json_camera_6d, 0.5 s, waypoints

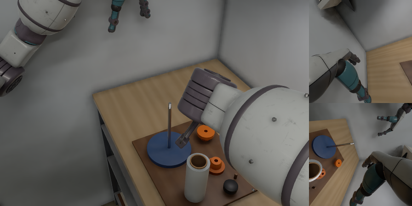R 177 10 755, 66 34 67, -40 -60 69, 83, tips 21 -14 152, 22 125 154, 8 54 93. L -80 -267 956, 2 75 66, -71 47 -52, 119, tips 21 13 152, 30 -130 154, 6 -130 154. Camera 767, -2 -75 -66
{"right": {"position": [0.177, 0.010, 0.755], "rotation": [-0.634, 0.728, 0.260, -0.401, -0.598, 0.694], "gripper": 0.083, "thumb": [0.021, -0.014, 0.152], "index": [0.022, 0.125, 0.154], "middle": [0.008, 0.054, 0.093]}, "left": {"position": [-0.080, -0.267, 0.956], "rotation": [0.705, 0.456, -0.543, -0.709, 0.473, -0.523], "gripper": 0.119, "thumb": [0.021, 0.013, 0.152], "index": [0.030, -0.130, 0.154], "middle": [0.006, -0.130, 0.154]}}

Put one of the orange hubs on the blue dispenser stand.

{"right": {"position": [0.181, 0.065, 0.804], "rotation": [-0.897, 0.442, 0.017, -0.309, -0.652, 0.693], "gripper": 0.057, "thumb": [0.022, 0.005, 0.153], "index": [0.022, 0.105, 0.154], "middle": [0.008, 0.054, 0.093]}, "left": {"position": [-0.080, -0.266, 0.956], "rotation": [0.705, 0.456, -0.543, -0.709, 0.473, -0.523], "gripper": 0.119, "thumb": [0.021, 0.013, 0.152], "index": [0.030, -0.130, 0.154], "middle": [0.006, -0.130, 0.154]}}
